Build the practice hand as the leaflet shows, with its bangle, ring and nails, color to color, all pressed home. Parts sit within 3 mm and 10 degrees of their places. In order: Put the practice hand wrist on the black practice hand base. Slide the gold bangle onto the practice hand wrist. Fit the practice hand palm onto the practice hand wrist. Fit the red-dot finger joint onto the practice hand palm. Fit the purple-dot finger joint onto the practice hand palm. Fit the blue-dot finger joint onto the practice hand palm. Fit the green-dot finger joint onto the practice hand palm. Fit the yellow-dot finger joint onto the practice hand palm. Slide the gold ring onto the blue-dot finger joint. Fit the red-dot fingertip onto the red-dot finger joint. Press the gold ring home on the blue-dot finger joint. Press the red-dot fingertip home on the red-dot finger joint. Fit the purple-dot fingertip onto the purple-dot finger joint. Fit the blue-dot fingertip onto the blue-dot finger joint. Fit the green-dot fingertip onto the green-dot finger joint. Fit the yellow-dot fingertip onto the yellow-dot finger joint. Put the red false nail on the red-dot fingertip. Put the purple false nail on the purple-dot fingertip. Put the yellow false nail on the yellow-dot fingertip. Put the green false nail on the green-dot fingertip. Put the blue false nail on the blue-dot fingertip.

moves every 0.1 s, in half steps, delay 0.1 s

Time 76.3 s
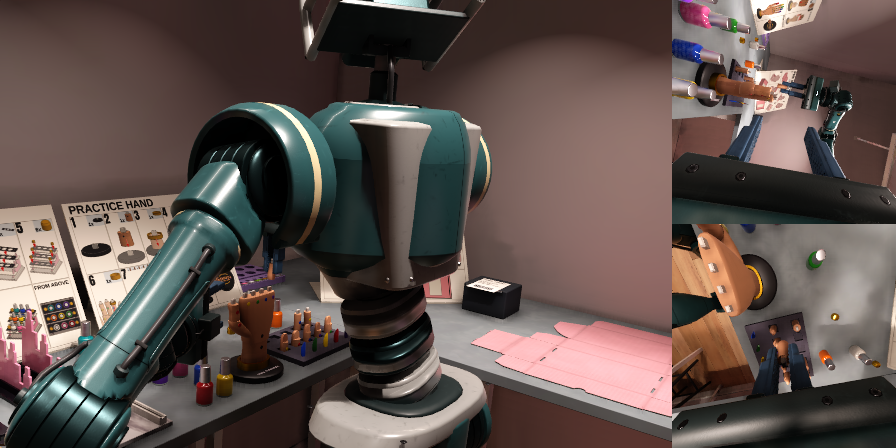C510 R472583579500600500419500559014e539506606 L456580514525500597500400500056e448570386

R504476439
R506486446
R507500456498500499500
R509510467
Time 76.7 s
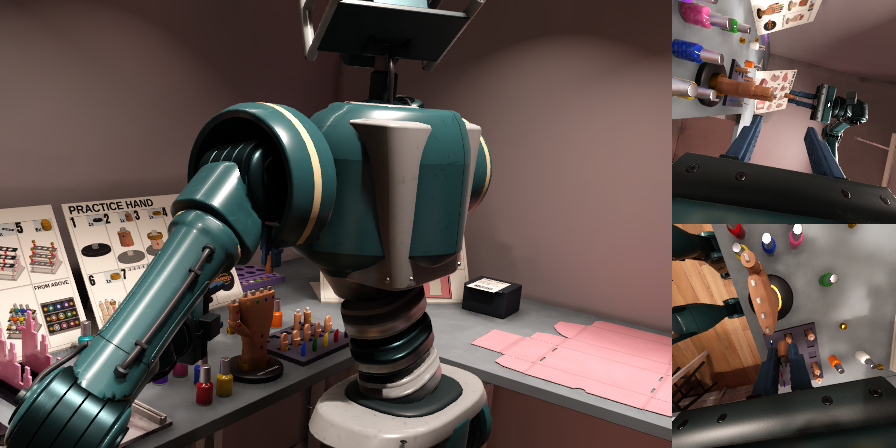C510 R473577566500600500420500560014e534503605 L456580514525500597500400500056e448570386

R508516479
R505514487
R502512494e492498500
R498508499
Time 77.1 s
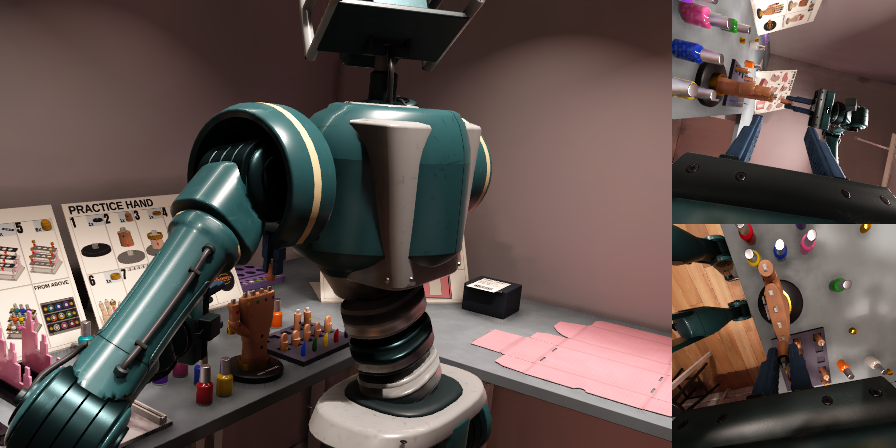C510 R474580560500600499420500560014e531503604 L456580514525500597500400500056e448569386

hold
R500502500
hold
hold
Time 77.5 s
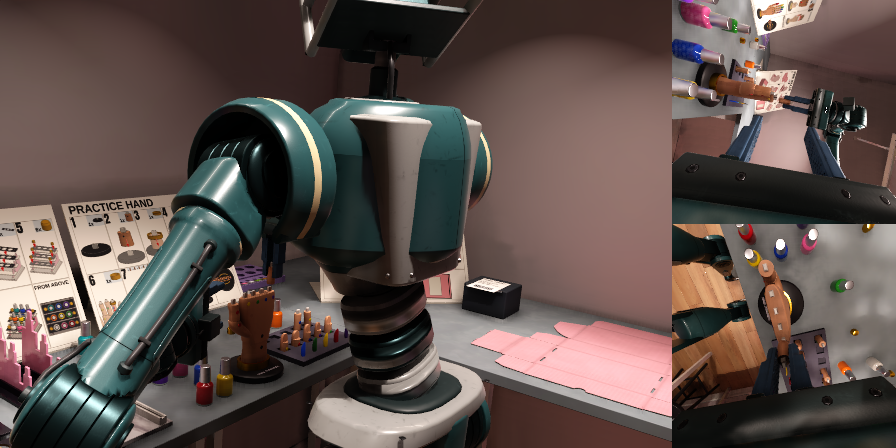C510 R474581560500600499420500560014e531503605 L456580514525500597500400500056e449569386

R498500501
R498502501
R498506499
R498508499
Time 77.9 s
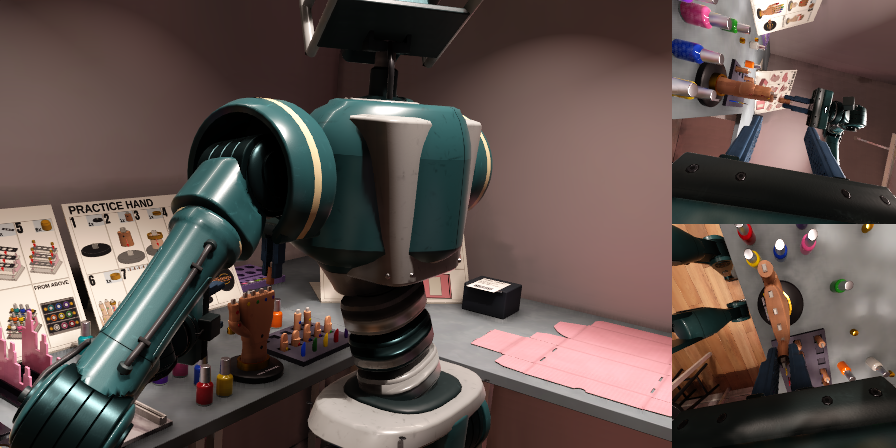C510 R474581560500600499420500560014e531504605 L456580514525500597500400500056e448569386

R498510499
R500510500
R500508500
R500506500
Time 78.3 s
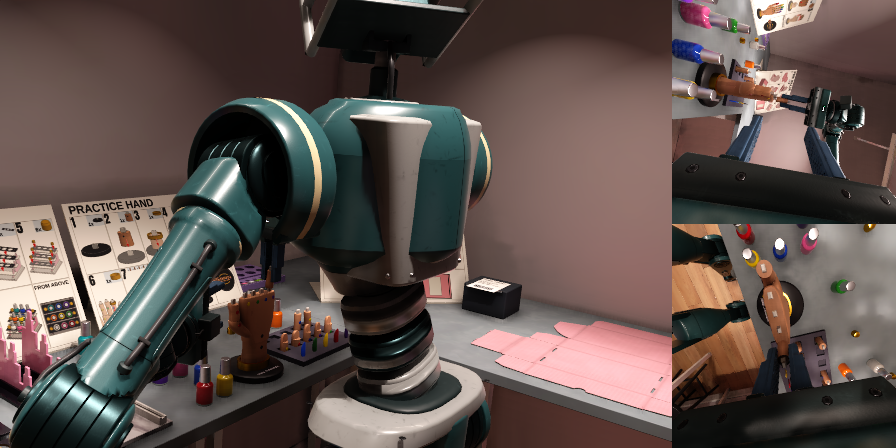C510 R474583560500600499420500560014e530505605 L456580514525500597500400500056e448569386

R500504500
hold
hold
R499502502
R499504502
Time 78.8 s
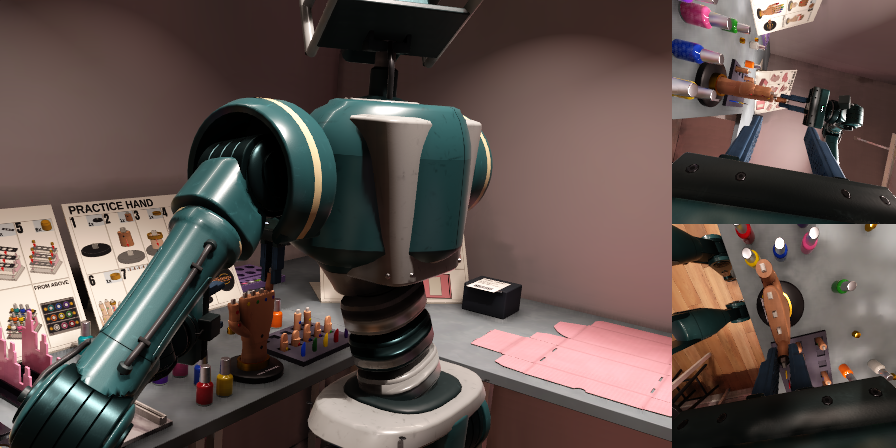C510 R474584560500600499420500560014e530505605 L456580514525500597500400500056e448569386

R500508500
R500512500
R501512498
R500512500
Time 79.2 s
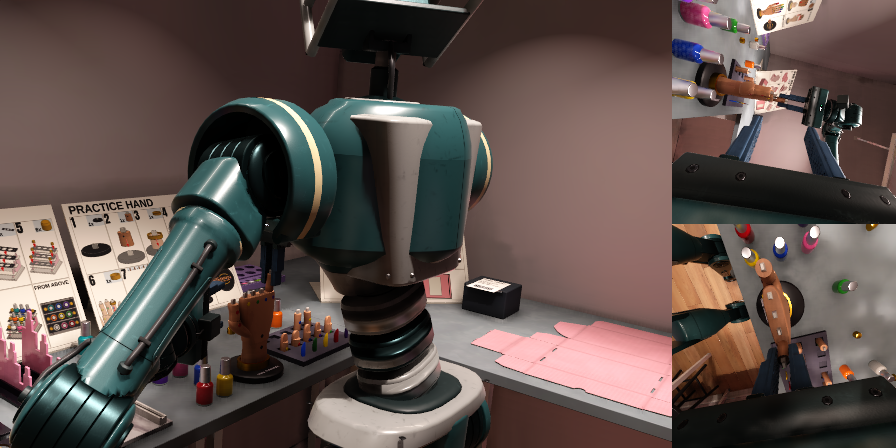C510 R474584560500600499420500560014e530505605 L456580514525500597500400500056e449569386

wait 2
R498510499
R498506499
R498502499
R498498499
R498494499
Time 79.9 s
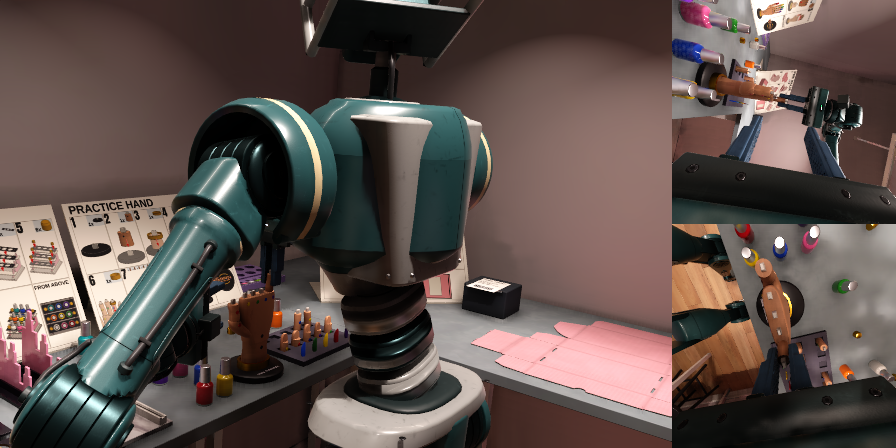C510 R474584560500600499420501560014e529505605 L456580514525500597500400500056e449569386

R498492499
hold
hold
hold
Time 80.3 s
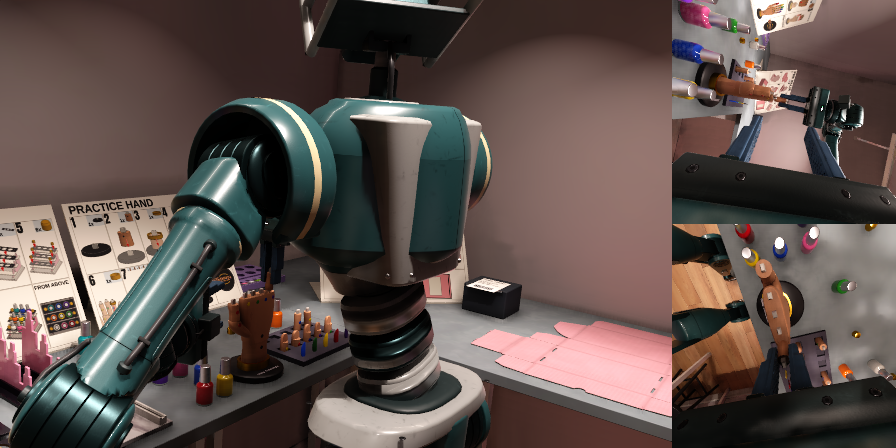C510 R473583560500600500420500560014e529505605 L456580514525500597500400500056e448569386

hold
R500498500
R500496500
R500492500
R500490500
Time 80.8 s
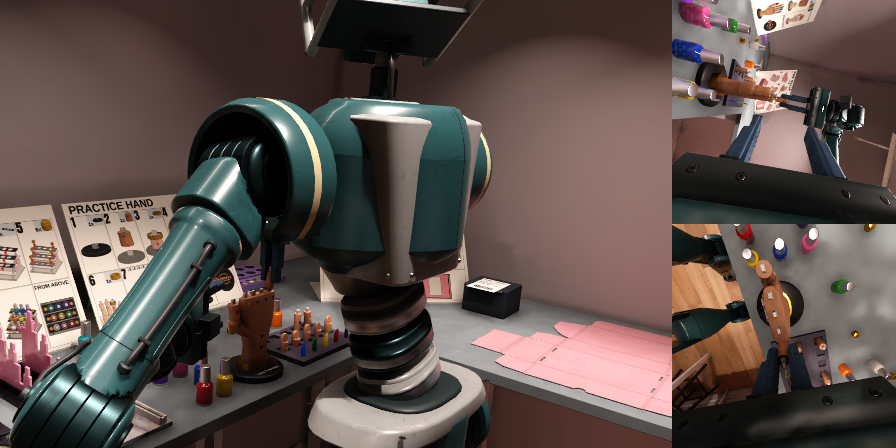C510 R473583560500600499420500560014e530505605 L456580514525500597500400500056e448569386

R500492500
R500496500
hold
hold
R500502500
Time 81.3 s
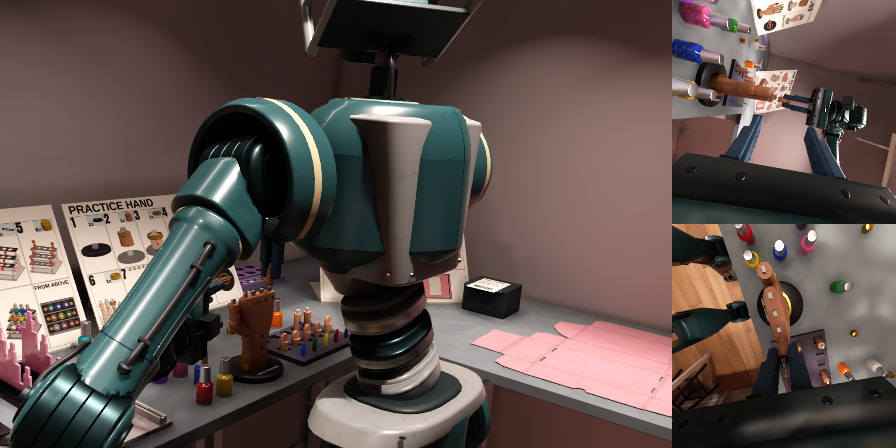C510 R473581560500600499420500560014e530504605 L456580514525500597500400500056e448569386

R500506500
R500510500
R500512500
R500510500
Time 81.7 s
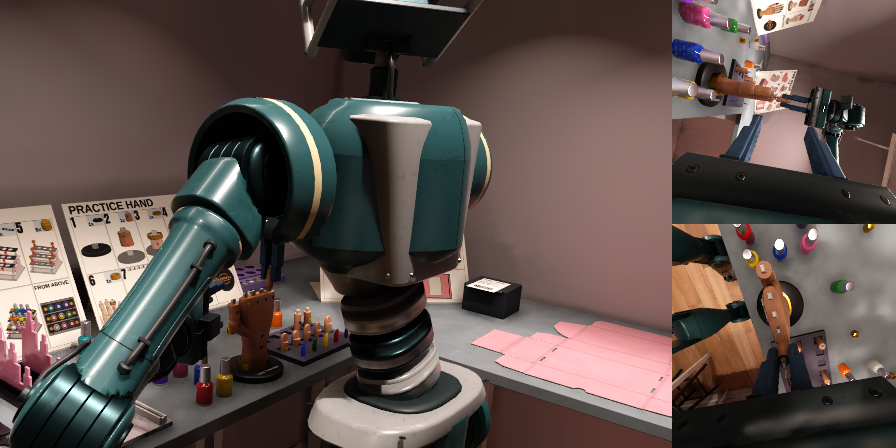C510 R473583560500600499420501560014e530505605 L456580514525500597500400500056e448569386

R498510499
R498510499
R498510501
R496512501
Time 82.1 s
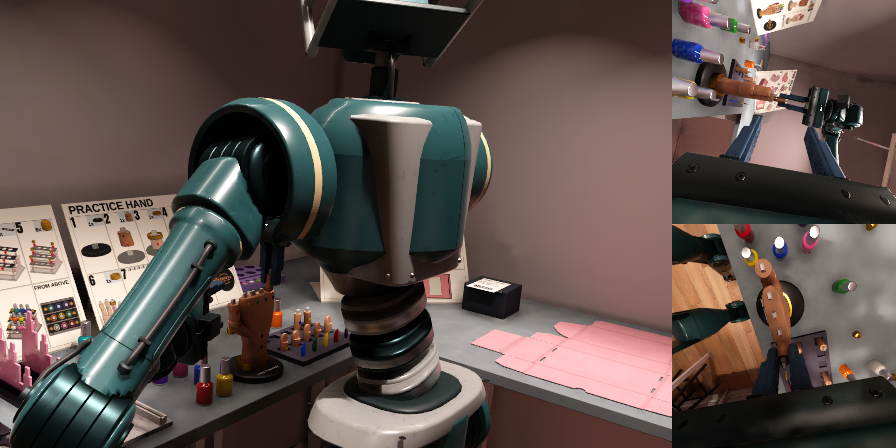C510 R474584560500600499420500560014e529506605 L456580514525500597500400500056e448569386

R496514499
R496516499
R498518499
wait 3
R496516499
hold
R498512499
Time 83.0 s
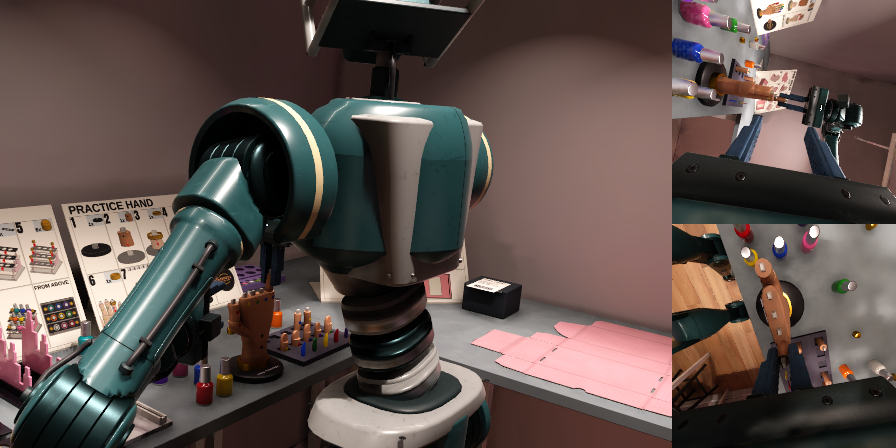C510 R473584560500600500420500560014e529506605 L456580514525500597501400500056e449569386

R498508499
R498506499
R498502499
R498500499
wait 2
R500498500500500500514
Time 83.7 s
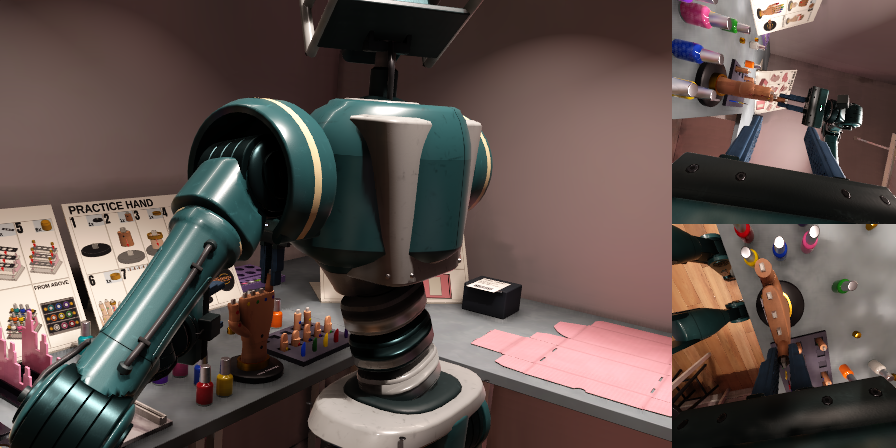C510 R474584560500600500420500560014e529506605 L456580514525500597500400500056e448569386

hold
hold
hold
hold
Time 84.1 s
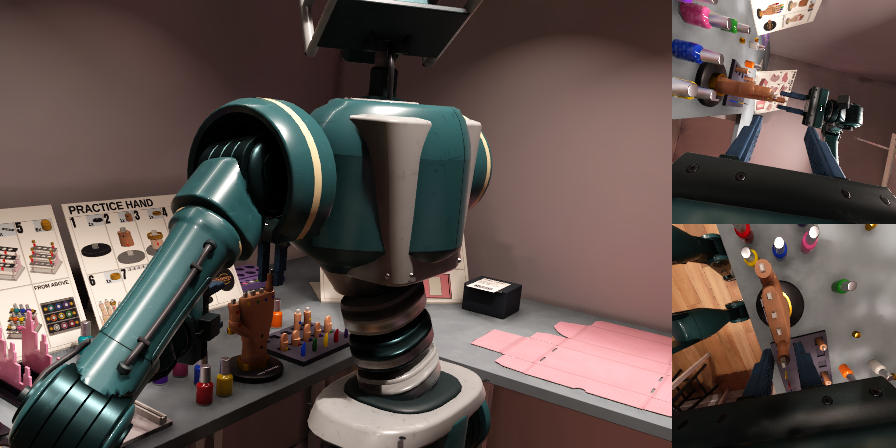C510 R473584560500600500420500560028e529506605 L456580514525500597500400500056e448569386

hold
R501496498
R501488498
R499476502e507482498
R500466506500500500504
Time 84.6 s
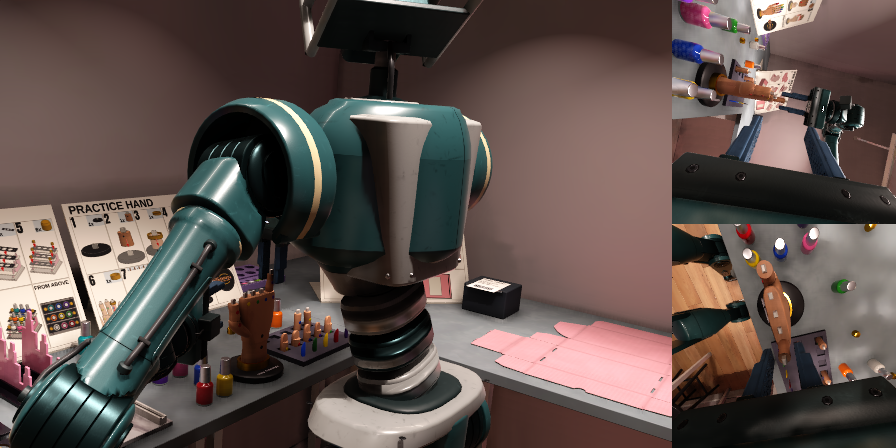C510 R474581560500600500420500560028e530504604 L456580514525500597500400500056e448569386

R504464518
R503468534
R506478555
R511488569500498500500
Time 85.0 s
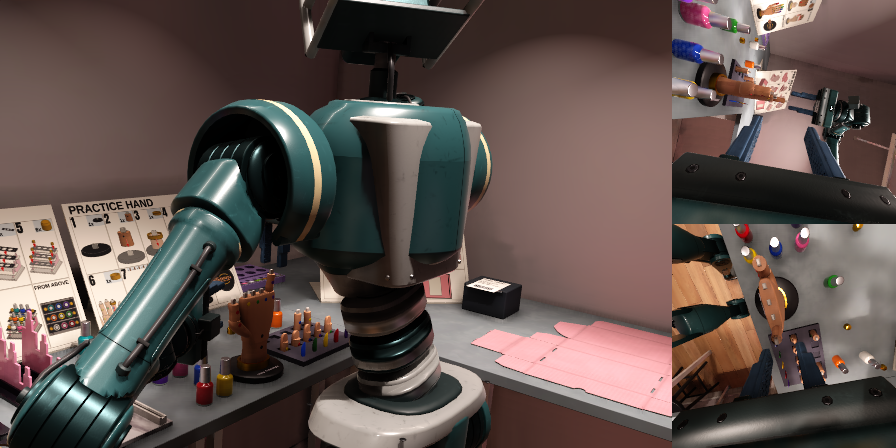C510 R474575567500600499420500560032e537502605 L456580514525500597500400500056e448569386

R513500578
R512508582500498500500
R513520578e541514502
R516532574e534516503
